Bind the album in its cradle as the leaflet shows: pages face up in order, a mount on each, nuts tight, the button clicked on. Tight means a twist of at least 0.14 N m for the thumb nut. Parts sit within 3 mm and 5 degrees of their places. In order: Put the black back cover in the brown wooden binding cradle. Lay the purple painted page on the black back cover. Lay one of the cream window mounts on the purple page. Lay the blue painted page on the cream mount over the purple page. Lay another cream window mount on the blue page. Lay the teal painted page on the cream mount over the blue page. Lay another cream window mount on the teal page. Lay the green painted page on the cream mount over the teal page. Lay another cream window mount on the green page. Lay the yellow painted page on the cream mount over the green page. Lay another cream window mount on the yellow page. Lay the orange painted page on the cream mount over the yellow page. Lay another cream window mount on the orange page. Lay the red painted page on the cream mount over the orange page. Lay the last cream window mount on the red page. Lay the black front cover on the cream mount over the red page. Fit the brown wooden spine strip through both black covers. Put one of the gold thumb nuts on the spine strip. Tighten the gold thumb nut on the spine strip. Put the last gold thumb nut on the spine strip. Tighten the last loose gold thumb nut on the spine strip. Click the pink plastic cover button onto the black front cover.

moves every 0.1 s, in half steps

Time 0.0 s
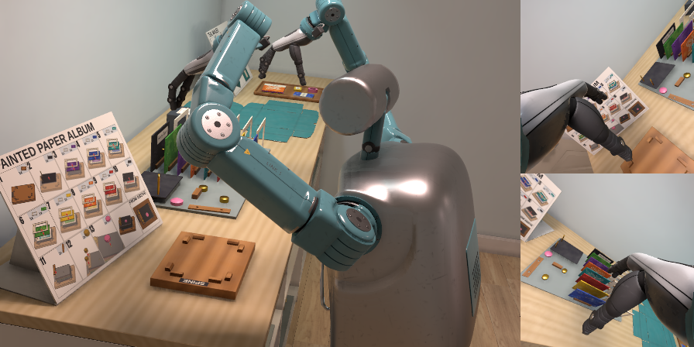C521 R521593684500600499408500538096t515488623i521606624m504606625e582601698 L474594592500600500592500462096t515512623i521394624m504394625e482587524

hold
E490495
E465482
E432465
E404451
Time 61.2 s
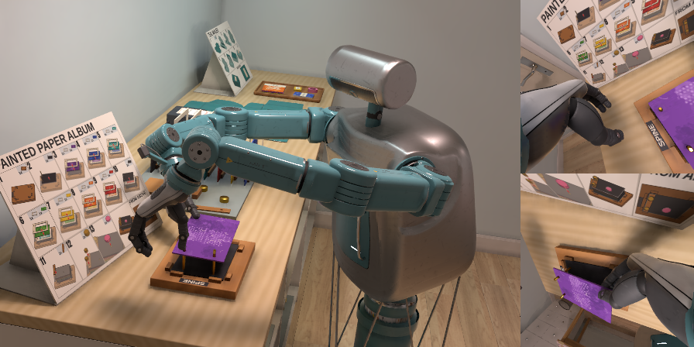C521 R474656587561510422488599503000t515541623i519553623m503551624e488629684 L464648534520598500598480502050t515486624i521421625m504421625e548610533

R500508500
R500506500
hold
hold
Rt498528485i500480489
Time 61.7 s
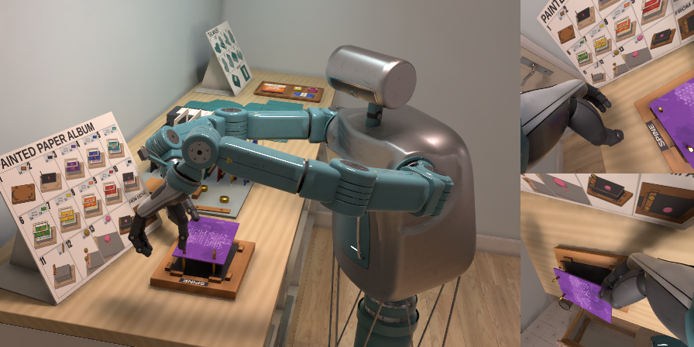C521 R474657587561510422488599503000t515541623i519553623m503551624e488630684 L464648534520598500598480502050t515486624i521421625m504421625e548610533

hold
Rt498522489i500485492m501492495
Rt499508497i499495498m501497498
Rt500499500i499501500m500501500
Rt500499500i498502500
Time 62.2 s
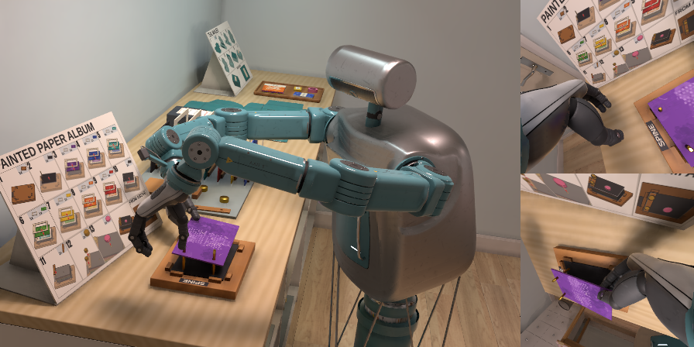C521 R474657587561510422488599503000t515539623i520554623m503553624e488630684 L464648534520598500598480502050t515486624i521421625m504421625e548610533

Rt500499500i499502500m500501500
Rt500499500i499503500m500502500
Rt500498500m500503500
hold
hold
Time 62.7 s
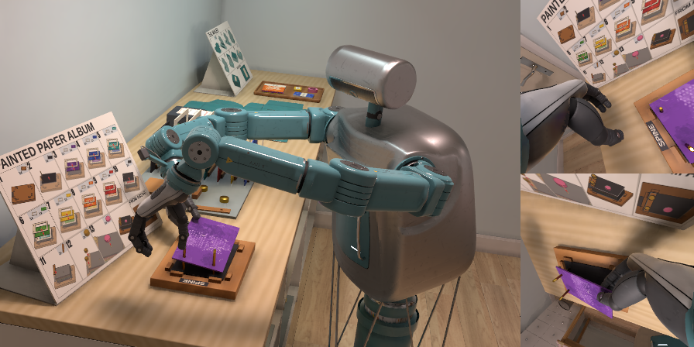C521 R474657587561509422488599503006t515536623i519557623m503556625e488630684 L464648534520598500598480502050t515486624i521421625m504421625e548610533

hold
hold
Rm500499500
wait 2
R499500504i500498500
R500500510i500497500
R501498513i500497500
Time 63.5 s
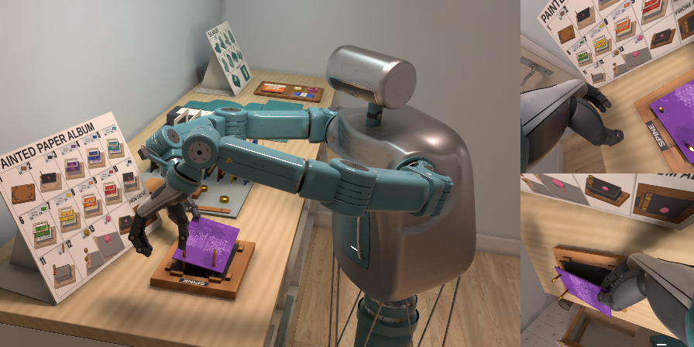C521 R474657588561509422488599503005t515536623i519556623m503555625e488630685 L464648534520598500598480502050t515486624i521421625m504421625e548610533

R501498516
R500500517m500501500
R499500519
R499500519
R500500517e499494519
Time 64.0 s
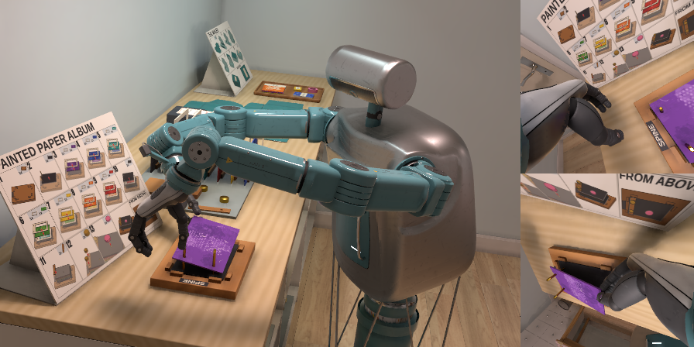C521 R474657593561509421488599503004t515536623i519554623m503556625e487630690 L464648534520598500598480501050t515486624i521421625m504421625e548610533

R500500517
R501498516
R499498512
R500500507t500498500i501502501m500504500
R500500503t500497500i501505501m500505500
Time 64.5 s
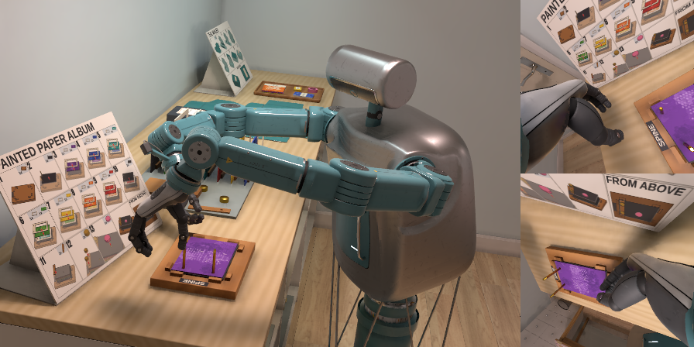C521 R474657596561510422488599503007t515535623i520555624m503558625e487630694 L464648534520598500598480502050t515486624i521421625m504421625e548610533

Rt500497501i501506502
Ri501505501m501502500
Ri501503501m501501501
Rt500499501
hold
R500498503t500499500i500501500m500501500
R502490518501500506500
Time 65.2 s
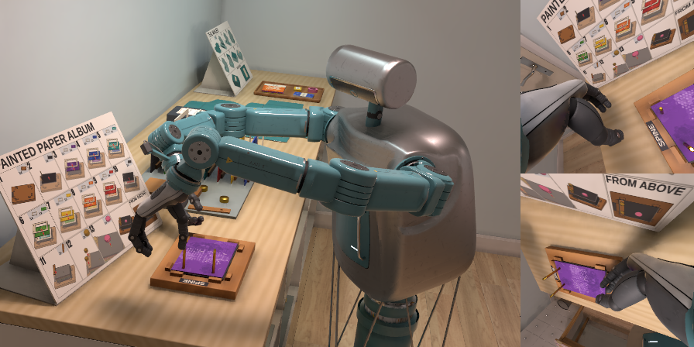C521 R474657596561509422488599503015t515532625i521561625m504562626e487630694 L464648534520598500598480502050t515486624i521421625m504421625e548610533

R501478540502500511500
R504462564504500518500
R507452583504500525500t500499500i500501500
R509448592505498528500e516454592
R509450592506498526500m500501500
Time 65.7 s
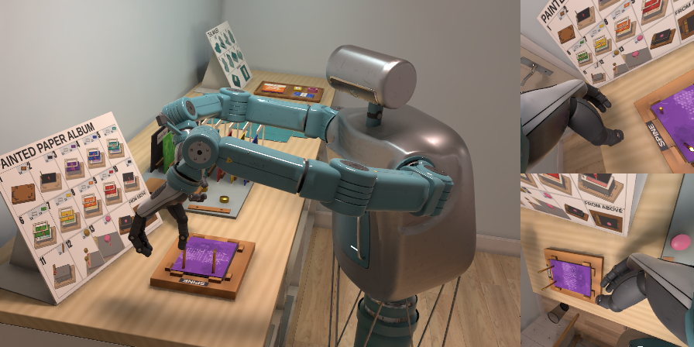C521 R475649611558521422472596505016t515531624i521562625m504562625e489621714 L464648534520598501598480501050t515486624i521421625m504421625e548610533

R510454590506498526500
R513456592506498526500
R515458594505498523500
R515462594504498522500
R518468596504498522500e549488576
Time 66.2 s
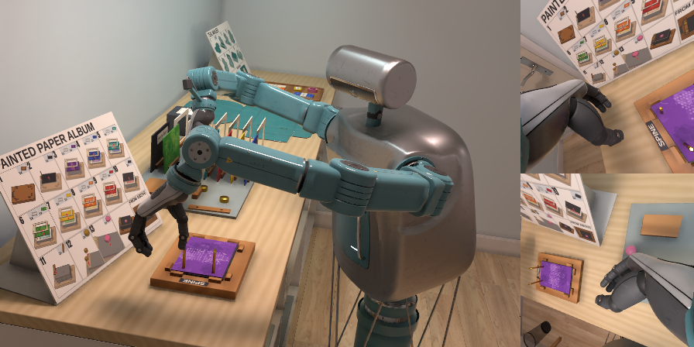C521 R478636639551539424448585510017t515531624i521563625m504563625e498615736 L464648534520598501598480501050t515486624i521421625m504421625e548610533

R521472598505498521500
R526478599505498521500
R527484597505498521500
R527486597504498518500
R529486597504498518500
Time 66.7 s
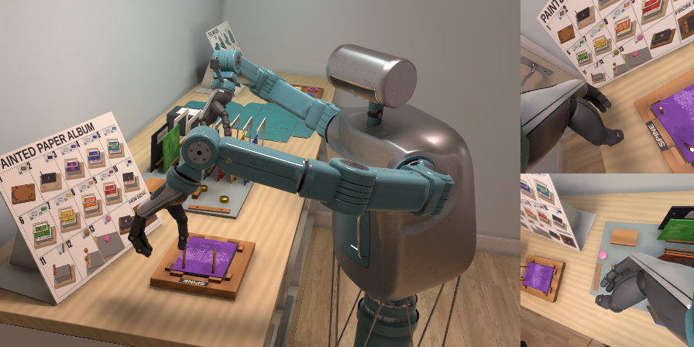C521 R484631666542552426433573512017t515531624i521563625m504563625e515617756 L464648534520598501598480501050t515486624i521421625m504421625e548609533

R528488598504498518500
R527488597503500520500
R527488597503500520500
R528488598506498519500
R530488600506498519500e575536529
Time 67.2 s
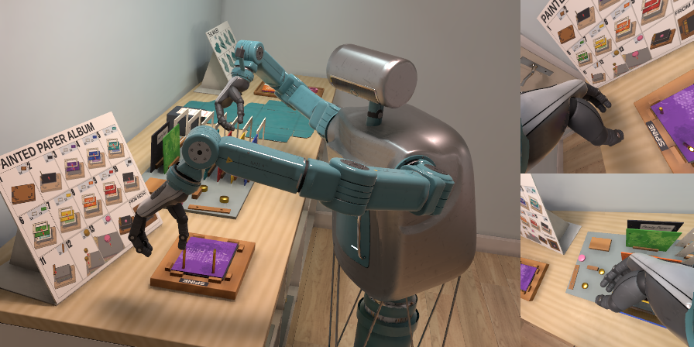C521 R491628692532561428420559514017t515531624i521563625m504563625e536624769 L464648534520598501598480501050t515486624i521421625m504421625e548609533

R527488600504498518500
R527490600504498518500
R530490600503498520500e565540512
R531494598505500521500
R529498597505500521500
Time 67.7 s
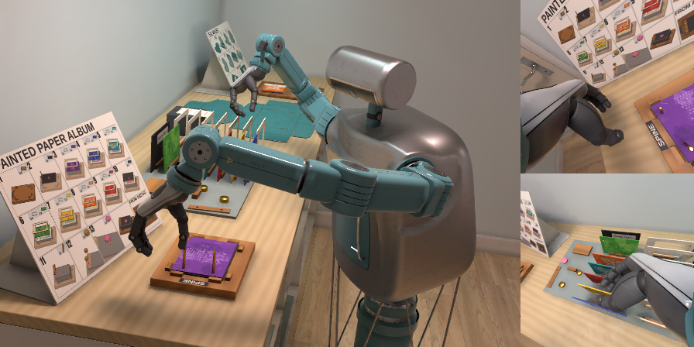C521 R499626719520568430411542516017t515531624i521563625m504563625e556635774 L464648534520598500598480502050t515486624i521421625m504421625e548610533

R529504597505498521500
R531508598505498521500e574526496
R532514596504500522500e589512492
R533518595505500523500e585514487
R535522596507500525500
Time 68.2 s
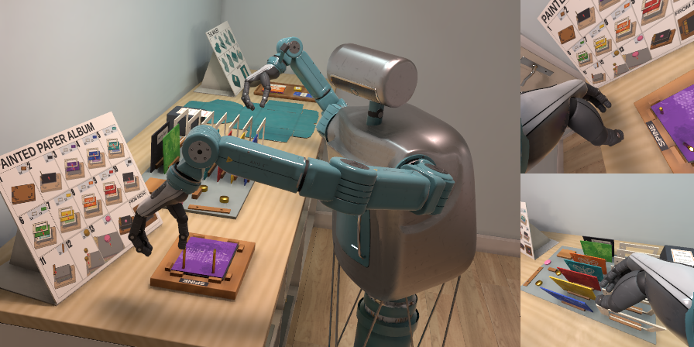C521 R507629746505574433404522516017t515531624i521563625m504563625e577642772 L464647534520598500598480501050t515486624i521421625m504421625e548609534

R532526594507500525500
R529524584505498523500
R527522573503498520500
R520518555504500515500
R512512538503500510500
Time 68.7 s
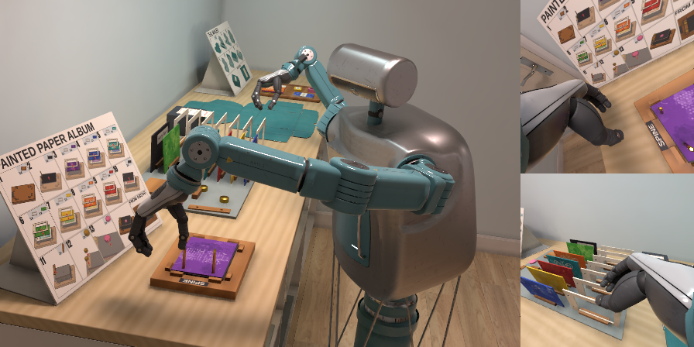C521 R514635767491576435401502516017t515531624i521563625m504563625e585650768 L464648534520598500598480502050t515486624i521421625m504421625e548609534

R506506519502500504500
hold
hold
hold
hold
R500506503m500499500
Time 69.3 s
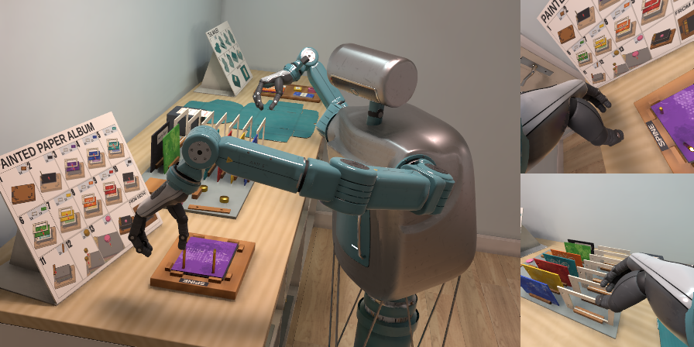C521 R514636769490576436401500516017t515531624i521563625m504563625e585650767 L464648534520598500598480502050t515486624i521421625m504421625e548609534

R501514506t500502500i500498500m500498500
R500522510t501505499m500498499e501514496
R500530510t500502500i500499500m500498500
R500534507t500503499i500499499
R501534506t501507498i500496498m500497499
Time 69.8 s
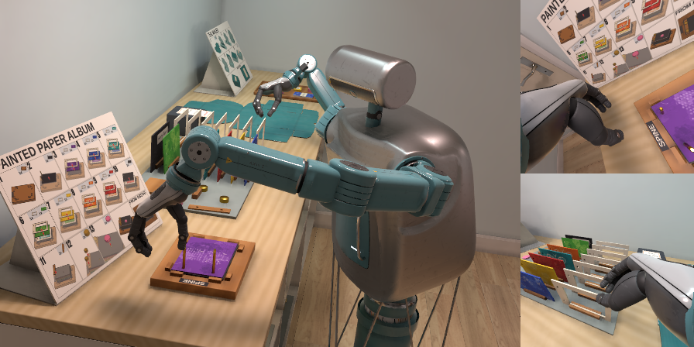C521 R514643771490576436401500516012t515534624i521561625m504561625e586653766 L464648534520598500598480502050t515486624i521421625m504421625e548610533

R500532503t500501500i500499500m500499500
R500528500t500503499i500498500m500499499
R500522500t499495502i500503502m500501501
R500514500i500501501
R500508500
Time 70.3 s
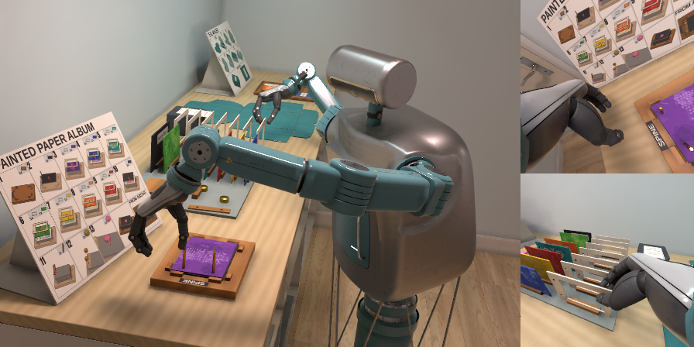C521 R514649772490576436401500516012t515534624i521561626m504560626e588657764 L464648534520598500598480502050t515486624i521421625m504421625e548610533

Rt500499500
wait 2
Rt500505500i500495500m500494500
hold
Ri500494500m500494500
Rt500505500i500494500m500494500
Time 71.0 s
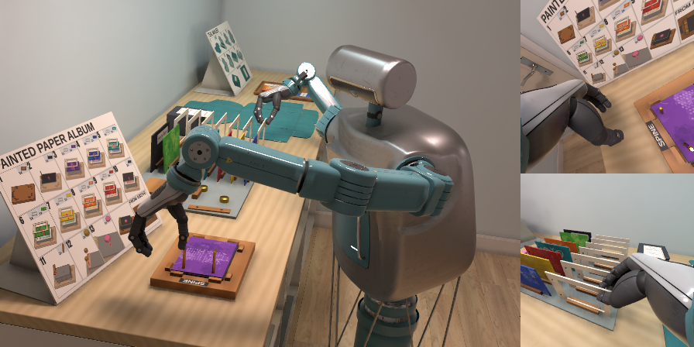C521 R514649772490576436401500516003t515538624i521556626m504555626e588657764 L464648534520598500598480501050t515486624i521421625m504421625e548610533

Rt500505500i500494500
Rt501506498i500495498m500497498
Rt503521490i499487493m501493495
Rt505534481i498479488m501489492
Rt505537479i498477487m501487493
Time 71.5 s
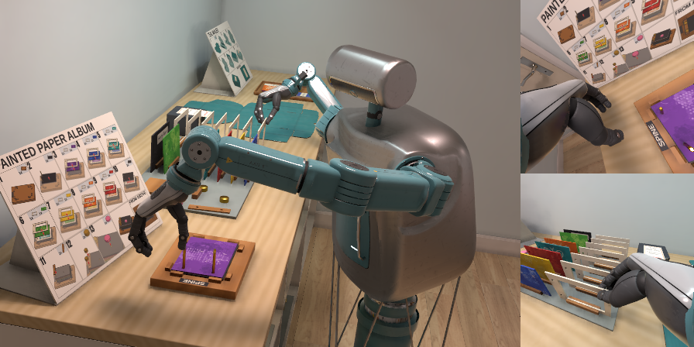C521 R514649772490576436401500516000t515540624i521552625m505553625e588657764 L464648534520598500598480502050t515486624i521421625m504421625e548610533

hold
Rt505535480m500487493
hold
hold
R500494500
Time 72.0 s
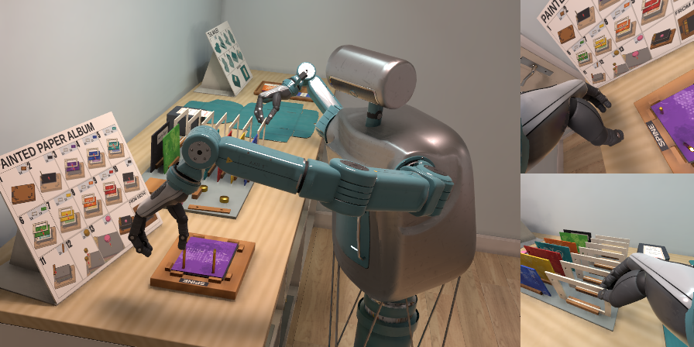C521 R514649772489576436401500517000t515541623i521552625m505553625e588657764 L464648534520598500598480502050t515486624i521421625m504421625e548610533

R500486500
R500480500
R502476501e490492507
R502480501
R500488500
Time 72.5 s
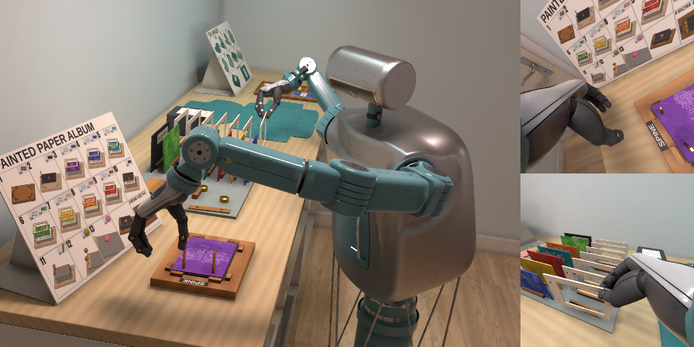C521 R515644772489576436401500517000t515541623i521552625m505553625e586655765 L464648534520598500598480502050t515486624i521421625m504421625e548610533

R500494500
hold
hold
R500480497
R500456497
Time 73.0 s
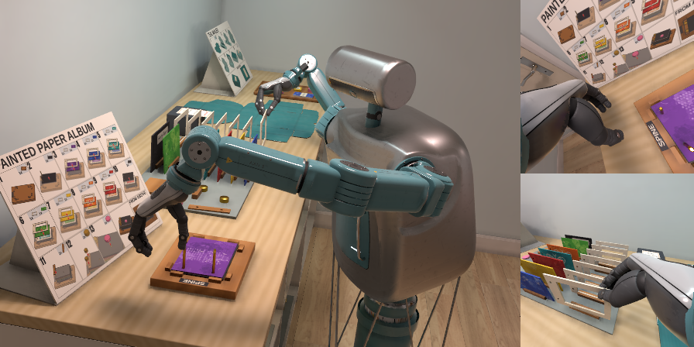C521 R515641772489576436401500516000t515541623i521552625m505553625e586653766 L464648534520598500598480502050t515486624i521421625m504421625e548610533

R500432497
R499416494e492440521
R496416485
R495424477500500497500e474456516
R488440465499500494500
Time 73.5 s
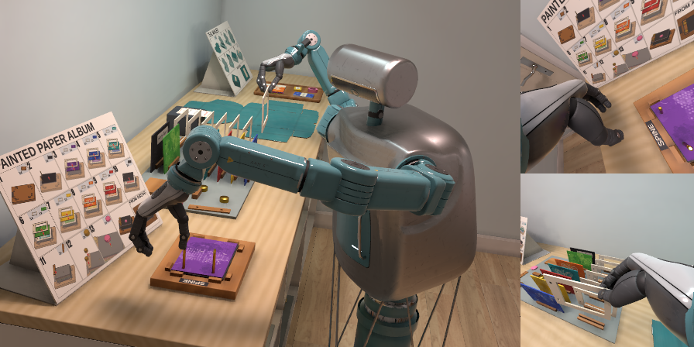C521 R514622769490576436401501517000t515541623i521552625m505553625e582640771 L465648534520598500598480501050t515486624i521421625m504421625e548609533

R481452450499500492500
R480470435498500489500
R477486422498500486500
R471496416497500483500
R469498412496500485500e468482507
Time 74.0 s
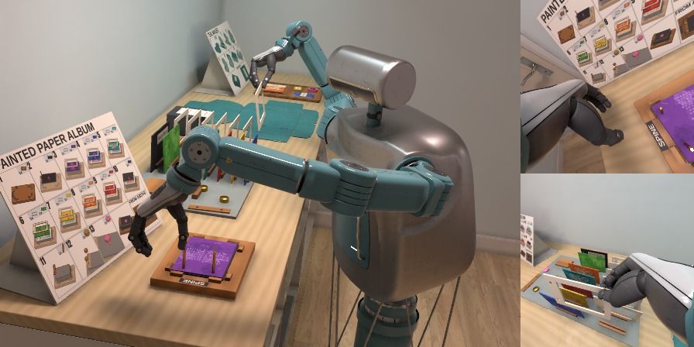C521 R508615748500576435402514517000t515541623i521552625m505553625e576633773 L464648534520598500598480502050t515486624i521421625m504421625e548610533

R472498409496500485500
R472500409497502483500
R470502410496502482500
R469502412496500482500
R469502412496500482500
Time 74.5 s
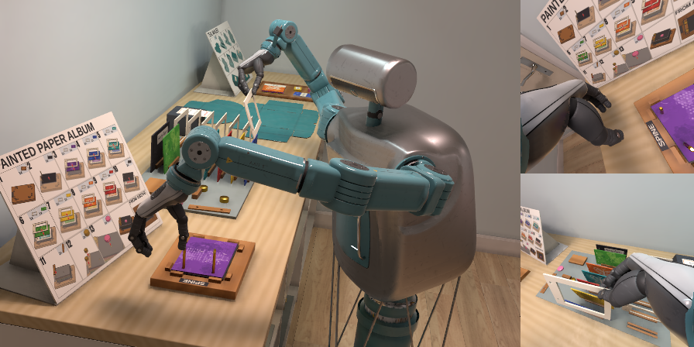C521 R500615724512574433406531517000t515541623i521552625m505553625e563626774 L464648534520598500598480502050t515486624i521421625m504421625e548609533

R468506411497500480500e416482494
R468510411497500480500
R468512411496500478500
R469512412495502477500
R468516414496502475500
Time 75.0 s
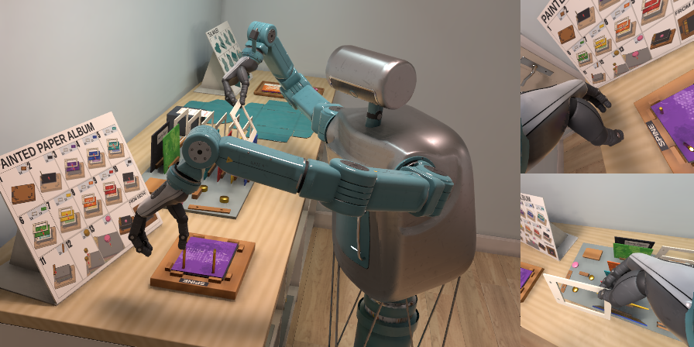C521 R492617700526568431415550516000t515541623i521552625m505553625e538623770 L464648534520598500598480502050t515486624i521421625m504421625e548610533

R466518412496500475500e407496459
R466520412496500475500
R468520414496502475500
R465522414497502473500
R465522414497502473500e428502439
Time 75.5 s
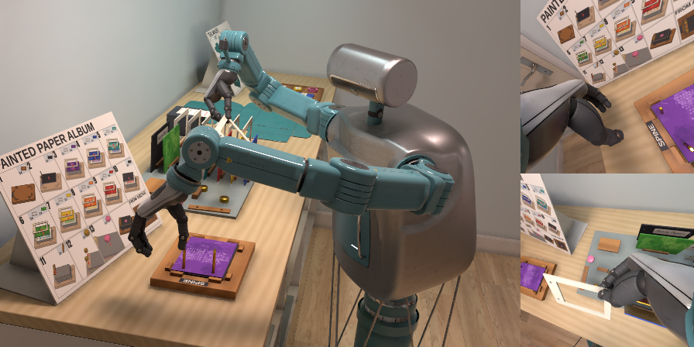C521 R484623676542557429430570515000t515541623i521552625m505553625e514623756 L464648534520598500598480502050t515486624i521421625m504421625e548609534

R468520414496502475500
R472518414496502475500
R472520414496500475500
R476522412496500475500
R479524412496502475500
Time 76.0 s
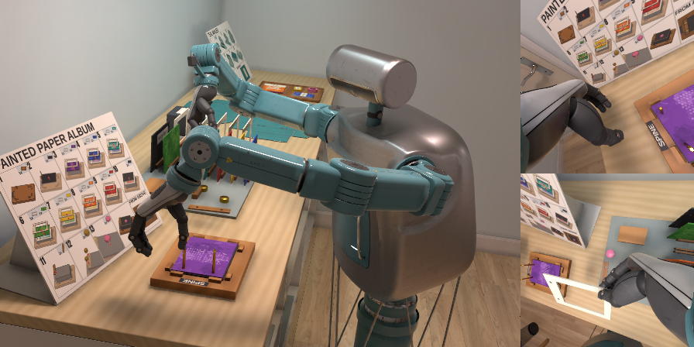C521 R477628652554543427449585512000t515541623i521552625m505553625e498625737 L464648534520598500598480502050t515486624i521421625m504421625e548609533

R483524410495502477500
R488524410496502478500
R492524408496502478500e474506430
R496524409496502478500
R499524408496502478500
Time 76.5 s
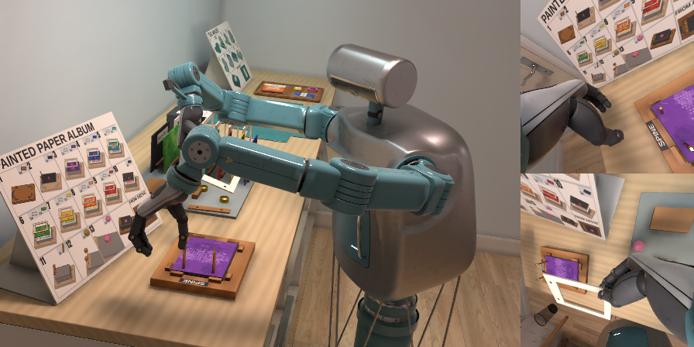C521 R475633628561528426469594510000t515541623i521552625m505553625e490627718 L464648534520598500598480502050t515486624i521421625m504421625e548609533

R499526408498502479500
R499526408497502480500
R499526408497502480500
R498528410497502480500
R498528413497502483500
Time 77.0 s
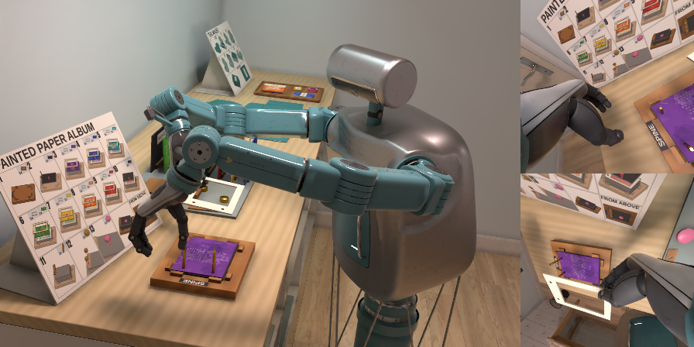C521 R475640603564514425487599508000t515541623i521552625m505553625e487631695 L464648534520598500598480502050t515486624i521421625m504421625e548609533

R498526420496502488500
R495522431499502492500
R495518448499500494500
R498512464
R500506483498502499500
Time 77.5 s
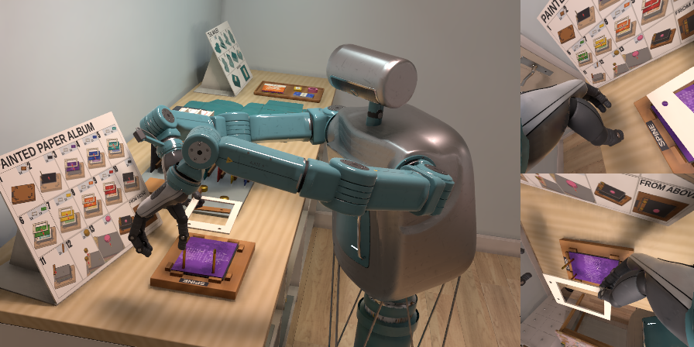C521 R474645589565509425494600507000t515541623i521552625m505553625e490631677 L464648534520598500598480502050t515486624i521421625m504421625e548609533

R499502494
hold
hold
Re498492503
Re497482505
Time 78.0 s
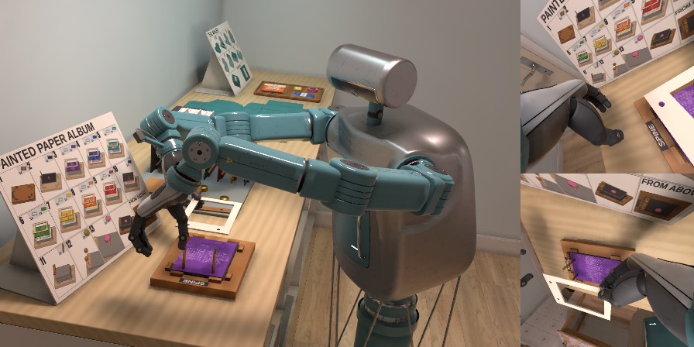C521 R474645588565509424494600507000t515541623i521552625m505553625e490631677 L464648534520598500598480502050t515486624i521421625m504421625e548609533

Re497474508
Re497472508
R500500500e497472508
Re498470506
Re499470504
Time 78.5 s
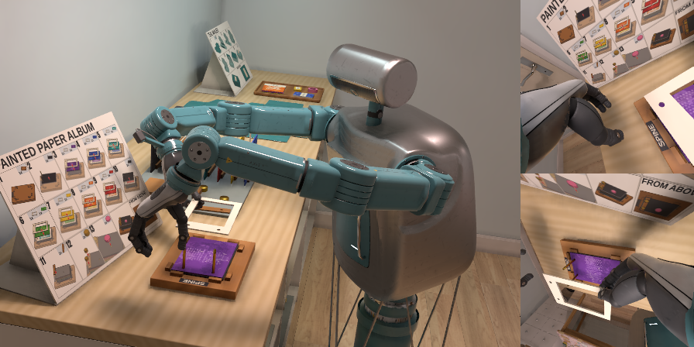C521 R474645588565509424494600506000t515541623i521552625m505553625e490624679 L464648534520598500598480501050t515486624i521421625m504421625e548609533

Re502472501
hold
hold
hold
hold
hold
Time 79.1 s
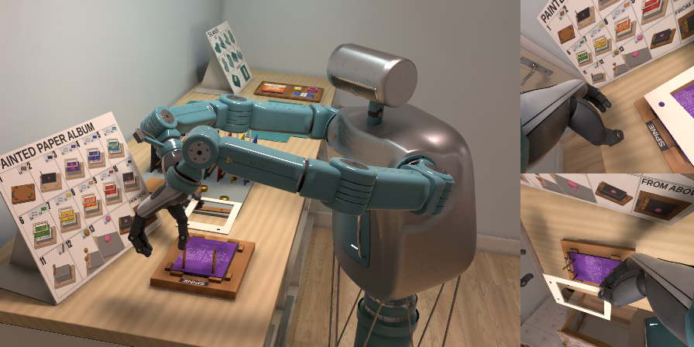C521 R474645588565509424494600506000t515541623i521552625m505553625e490620680 L464648534520598500598480502050t515486624i521421625m504421625e548609534

R500504500503500500500
R498508499506500499500
R498512499507500500500
R500516497509502501500
R498516499512502501500
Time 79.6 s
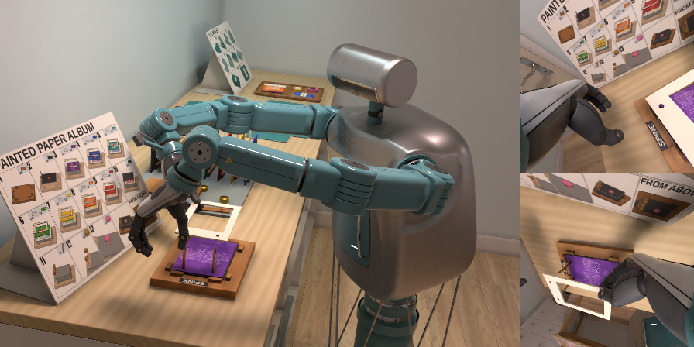C521 R474648588564513424494599512000t515541623i521552625m505553625e491620677 L464648534520598500598480502050t515486624i521421625m504421625e548609534

R497516498510502500500
R500514497507502500500
R498510499504502501500
hold
hold
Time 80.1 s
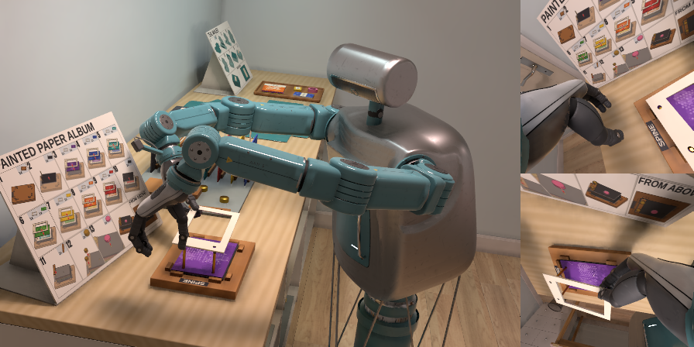C521 R473651587563518424494598518000t515541623i521552625m505553625e491620675 L464648534520598500598480502050t515486624i521421625m504421625e548609534

R501500498
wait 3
R500502500
R500504503500498500500
R500506503
R500506500
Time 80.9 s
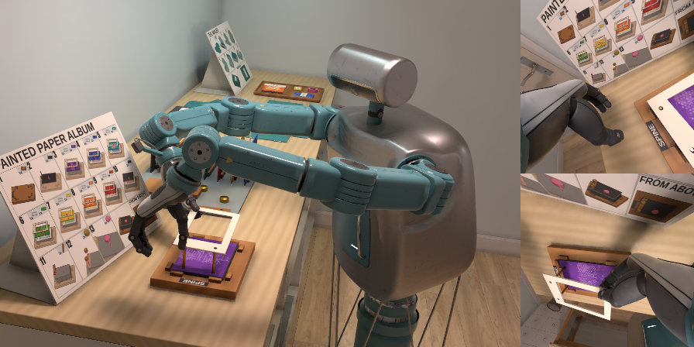C521 R474652588564518425494598518000t515541623i521552625m505553625e491621675 L464648534520598500598480502050t515486624i521421625m504421625e548609534

R500508500
R500508500t505534481m500486492
R500508500
R500506500
R500504500i498478488m497484490
